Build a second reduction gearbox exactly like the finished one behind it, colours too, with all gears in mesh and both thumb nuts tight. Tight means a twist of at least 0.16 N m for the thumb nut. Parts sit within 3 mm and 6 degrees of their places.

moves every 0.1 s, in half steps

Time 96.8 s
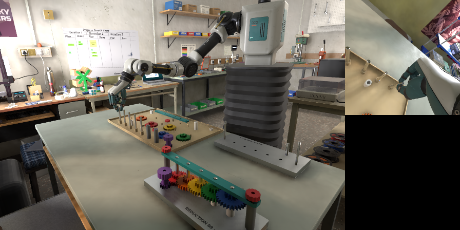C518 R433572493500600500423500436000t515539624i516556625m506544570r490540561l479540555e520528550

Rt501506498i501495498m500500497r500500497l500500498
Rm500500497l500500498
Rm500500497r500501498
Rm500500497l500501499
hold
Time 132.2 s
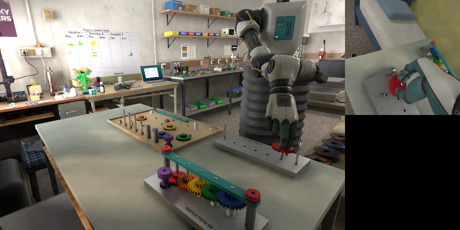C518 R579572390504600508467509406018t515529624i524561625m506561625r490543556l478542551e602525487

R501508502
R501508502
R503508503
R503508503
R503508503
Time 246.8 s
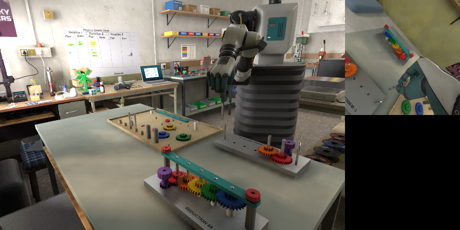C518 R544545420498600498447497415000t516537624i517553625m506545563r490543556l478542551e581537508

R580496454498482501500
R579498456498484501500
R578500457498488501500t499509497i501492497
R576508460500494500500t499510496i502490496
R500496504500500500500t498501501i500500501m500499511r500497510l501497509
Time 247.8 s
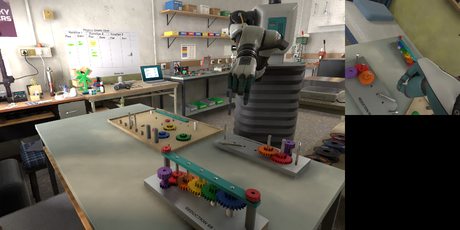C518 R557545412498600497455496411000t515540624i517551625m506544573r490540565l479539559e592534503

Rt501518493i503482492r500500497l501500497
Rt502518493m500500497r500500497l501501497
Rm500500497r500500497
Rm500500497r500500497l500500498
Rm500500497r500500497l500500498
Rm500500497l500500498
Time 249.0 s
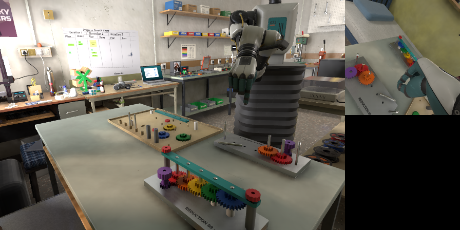C518 R557545412498600497455496411000t515541624i517551625m506545563r490542557l479541551e592534503

Rt500476503i498533503m500499506r500499502l500500501
Rt498455501i497547500m500498508r500499506
Rt501454498i499545496m500498506l500499504
Rt501468496m500499504l501498507
Ri501511497m500501504r500500502
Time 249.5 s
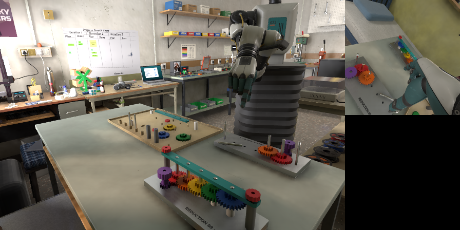C518 R557545412498600497455496411067t515491624i515604624m506542572r490541563l479539557e592534503

Rt500494498r500500502l500499504
hold
Rt500503501i500498501r500500503
R501500502t500515501i500488502
R501506502t500516499
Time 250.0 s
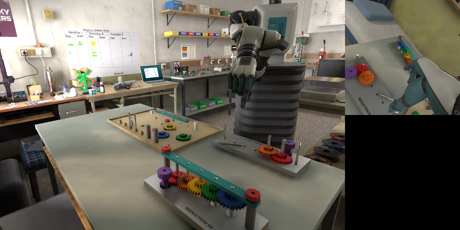C518 R557546412498600497455496411058t515497625i515598626m506544575r490541566l478539559e592534503

R500518504i500487499
R500530504502498499500t500508493i500489491
R498540505502496499500t500510486i500488485
R498546505502496499500t501510485i501489484
R499550507t501511489i501490490
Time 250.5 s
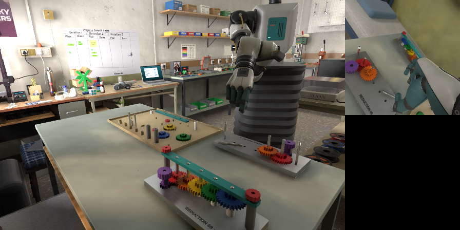C518 R556556413499600498457498410031t516515609i516578609m506544575r490541566l478539559e591536506

R500550506502498499500t501511495i501490496
R499548507501496497500t501511499i502489500
R498546505501496497500t501510499i501493500
R498548505t501506500i501495500
R500546504t500504500i500497500
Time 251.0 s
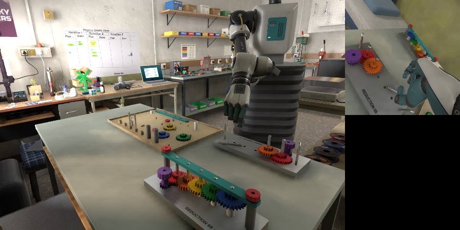C518 R555569414500600500459500409010t518529606i518566608m506544575r490541566l478539559e589539510

R502544504t499494500i500496499m500500499r500500499
R502544504i500499500
R501534502t500498499i500499499
R501520502t501505499i501496499m500500499r500500499l501500499
R503508501t501510497i501493497m500500497r500500497l501500497
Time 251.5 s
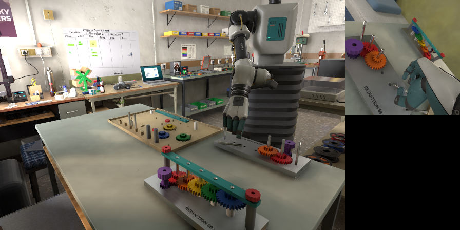C518 R555578414500600499459500409009t517528606i518561607m507543573r490541565l479539559e589541512

Rt501504501i500501501m500500501r500500501l500500501
Rt500499501l500500501
Rt500498502
hold
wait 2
R501498502
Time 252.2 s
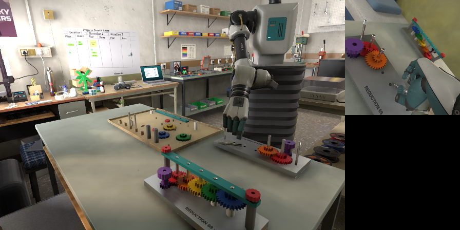C518 R555578414500600499459499409008t518530607i518564608m507543574r490541566l479539559e589541512

R501502502
R499506503
R499508503
R497506503
R497506503
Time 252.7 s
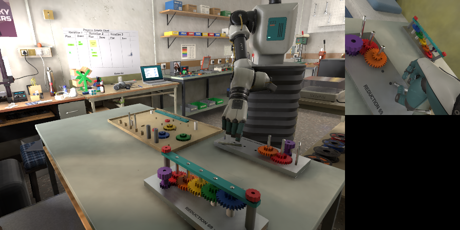C518 R554581415500600499459500409008t518530607i518564608m507543574r490541566l479539559e589541513

R499506503
R501508502
R503508501
R503506501
R503504501
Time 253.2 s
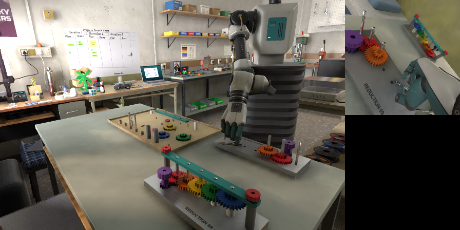C518 R554583415500600499459500409008t518530607i518564608m507543574r490541566l479539559e588542513

R503506501
R503508501
R503506501
R502506499
R503508501
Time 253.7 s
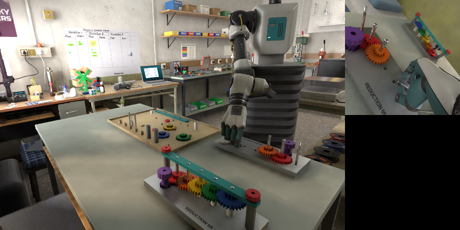C518 R554586414500600499459500409008t518530607i518564608m507543574r490541566l479539559e588542513

R503508501
R502506504
R501504502
R502502504
R503496501
hold
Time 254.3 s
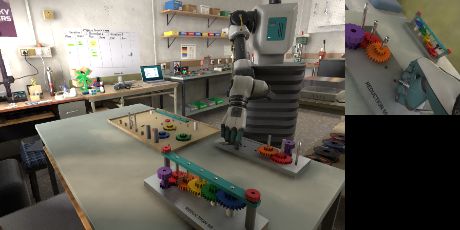C518 R554587415500600499459499409008t518530606i518563608m507543574r490541566l479539559e588542513

hold
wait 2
Ri499500500
Rt500505500i500495500
hold
R501498502i501495500
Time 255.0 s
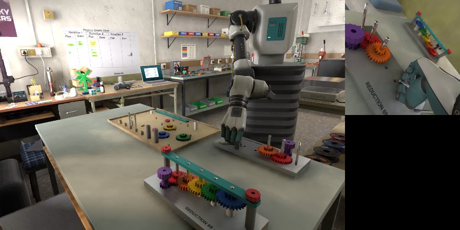C518 R554587414500600499459499409002t518534607i518559608m507543574r490541566l479539559e588542513

R501500502i501495500
Rt500501500i501495500
R503500501t500501500i500495500
Ri499500500
R503502503t500500499i500499499m500500499r500500499
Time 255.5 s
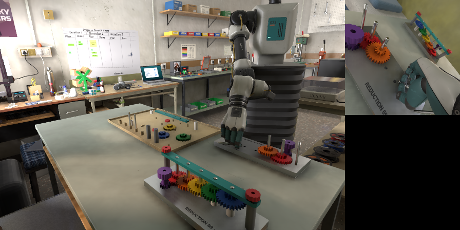C518 R554587414500600499459499409000t518536607i519555608m507543574r490541566l479539559e588542513

Rt500502498i500498499m500500497r500500497l500500498
R503500503
Rt501503499i501497499m500500497r500500497l501500497
Ri501497499m500500497r499500497
Rm500500497l501501498
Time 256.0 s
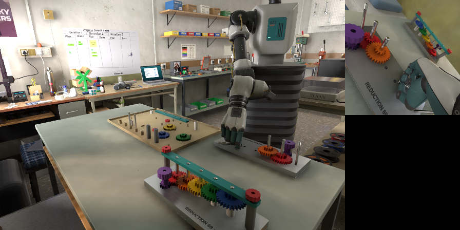C518 R554588414500600499459499409000t518536606i519554607m507544570r490540562l479539556e588542513

Rt500503499i500497499m500500497r500500497l500500498
Rm500500497l500500498
Rm500500497r500501497l500500498
Rm500500497l500501498
hold
hold
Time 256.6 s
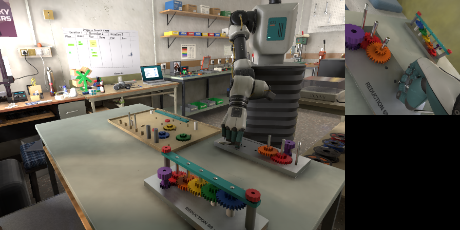C518 R554588414500600499459499409000t518536606i519554607m507544565r490541558l479540553e588542513

R501496502m500501500r500501499l500501499
R502496504
R502494504
R501490502
R502484499
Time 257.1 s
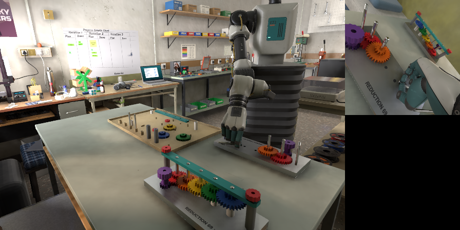C518 R554587415500600499459500409000t518536606i519554608m507545565r490542557l478541552e588542513

R502480499
R503478501i501496498
R501478502
R501484502
hold
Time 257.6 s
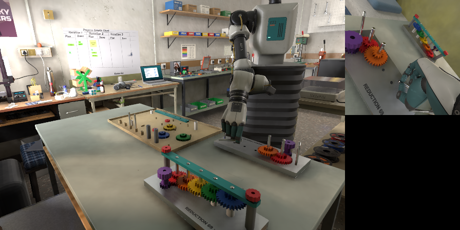C518 R554583415500600499459499409000t518536606i519554608m507545565r490542557l478541552e588541513

hold
R503494501
hold
R503490503
R503486503
R503484503
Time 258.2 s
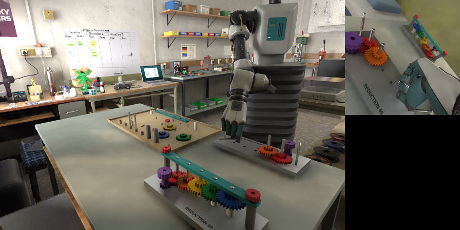C518 R554582415500600499459499409000t518536606i519554608m507545565r490542557l478541552e588542513

R502484504
R502484504
R502484504
R503484503
R503484503
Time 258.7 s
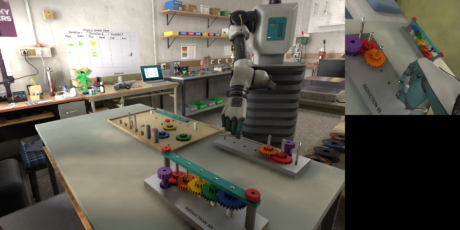C518 R554579415500600499459499409000t518536606i519554608m507545565r490542557l478541552e588542513

R504484505
R504484505
R503486503
R501486502
R501486502
